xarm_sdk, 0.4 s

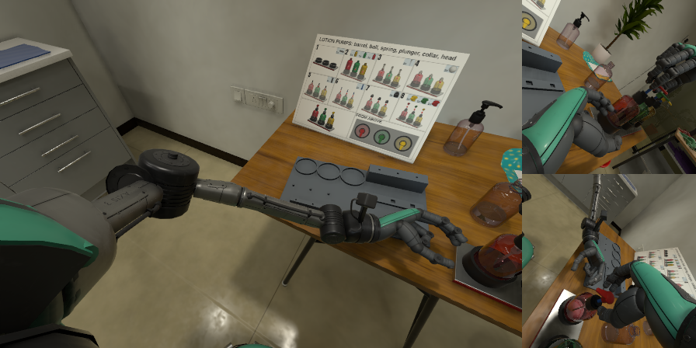R 488 -254 933, 10 6 -99, 17 98 8, 33, tips 15 23 124, 24 71 126, 7 71 125, -10 40 64, -22 40 57. L 464 -168 828, -28 -95 -14, -96 28 1, 45, tips 15 -17 124, 24 -77 125, 6 -77 125, -10 -40 66, -22 -39 60. Base. Head 27 39. Camera 143 39 1268, 59 35 -73, 45 -89 -7
right.set_servo_cartesian([488.2, -253.6, 932.6, 175.3, 5.1, 169.9])
right.set_gripper_position(294)
right.move_thumb(14.9, 22.7, 124.2)
right.move_index(23.6, 70.9, 125.5)
right.move_middle(6.8, 70.9, 125.0)
right.move_ring(-9.9, 39.5, 63.8)
right.move_little(-21.7, 40.1, 56.9)
left.set_servo_cartesian([463.7, -168.4, 828.2, 176.0, -82.0, -102.4])
left.set_gripper_position(399)
left.move_thumb(15.1, -16.8, 123.9)
left.move_index(23.6, -76.6, 125.4)
left.move_middle(6.3, -77.3, 125.0)
left.move_ring(-9.9, -40.2, 66.0)
left.move_little(-21.7, -38.9, 59.6)
base.move(0.0, 0.0, 0.0)
head.move(26.9, 38.9)

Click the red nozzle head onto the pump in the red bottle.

right.set_servo_cartesian([488.5, -253.9, 951.6, 175.3, 5.1, 169.9])
right.move_thumb(15.0, 23.3, 124.3)
right.move_index(23.6, 71.0, 125.5)
right.move_middle(6.8, 71.0, 124.9)
right.move_ring(-9.9, 40.4, 65.8)
right.move_little(-21.6, 40.2, 58.4)
left.move_thumb(15.2, -16.6, 123.9)
left.move_index(23.5, -76.4, 125.4)
left.move_middle(6.2, -77.4, 125.0)
left.move_ring(-9.9, -40.2, 65.2)
left.move_little(-21.5, -39.0, 59.7)
base.move(0.0, 0.1, 0.0)
